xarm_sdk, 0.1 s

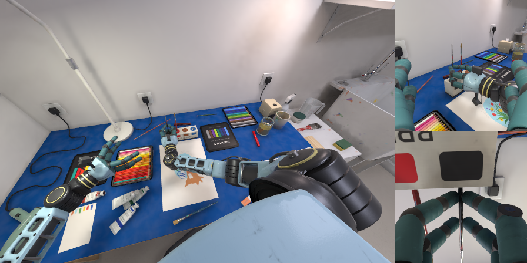R 641 -192 103, 94 -34 -3, 34 94 2, 1, tips 19 -9 131, 19 8 131, -19 9 131, -19 -9 131. L 522 25 225, 38 -93 0, -93 -38 0, 112, tips 19 66 131, 19 -66 131, -19 -66 131, -19 66 131. Base. Head -34 49. Camera 118 -43 670, 54 -37 -75, -56 -83 0
right.set_servo_cartesian([640.6, -192.4, 102.9, 139.7, 87.9, 119.6])
right.set_gripper_position(11)
right.move_thumb(18.6, -9.1, 130.9)
right.move_index(18.6, 8.5, 131.3)
right.move_middle(-18.6, 8.9, 131.0)
right.move_ring(-18.6, -9.0, 131.3)
left.set_servo_cartesian([521.5, 25.4, 225.1, -172.2, -89.8, -75.7])
left.set_gripper_position(850)
left.move_thumb(18.6, 66.0, 131.1)
left.move_index(18.6, -66.1, 131.0)
left.move_middle(-18.6, -66.1, 131.1)
left.move_ring(-18.6, 66.1, 131.1)
base.move(0.0, 0.0, 0.0)
head.move(-34.3, 48.8)

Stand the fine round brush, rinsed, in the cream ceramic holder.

right.set_servo_cartesian([639.9, -192.7, 102.1, 140.1, 87.9, 120.0])
right.set_gripper_position(0)
left.set_servo_cartesian([521.5, 25.2, 225.1, -169.6, -89.8, -78.4])
base.move(0.1, 0.0, 0.0)
